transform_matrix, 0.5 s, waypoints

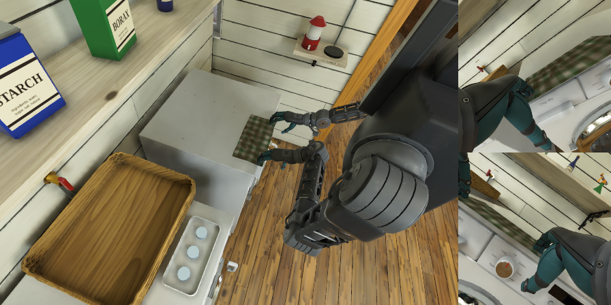R 352 -317 -9, 50 18 -85, 80 29 53, 75, tips 15 2 125, 21 92 125, 4 92 125, -12 92 121. L 275 -85 2, 22 7 -97, -92 -31 -23, 96, tips 15 12 123, 21 -106 124, 4 -106 125, -12 -107 121. Base. Camera 188 552 860, 26 -53 -80, -83 -54 9
right matrix: -0.337 0.798 0.499 0.352 0.941 0.287 0.177 -0.317 -0.002 0.529 -0.848 -0.009; gripper: 0.075; thumb: 0.015 0.002 0.125; index: 0.021 0.092 0.125; middle: 0.004 0.092 0.125; ring: -0.012 0.092 0.121
left matrix: 0.318 -0.922 0.222 0.275 -0.948 -0.311 0.067 -0.085 0.007 -0.232 -0.973 0.002; gripper: 0.096; thumb: 0.015 0.012 0.123; index: 0.021 -0.106 0.124; middle: 0.004 -0.106 0.125; ring: -0.012 -0.107 0.121
base: 0.000 0.000 0.000

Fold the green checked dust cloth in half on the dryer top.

right matrix: -0.342 0.806 0.483 0.348 0.940 0.294 0.175 -0.317 -0.001 0.513 -0.858 -0.014; gripper: 0.060; index: 0.021 0.088 0.126; middle: 0.004 0.087 0.125
left matrix: 0.325 -0.923 0.208 0.268 -0.946 -0.318 0.067 -0.086 0.004 -0.218 -0.976 -0.002; middle: 0.003 -0.100 0.126; ring: -0.012 -0.107 0.122
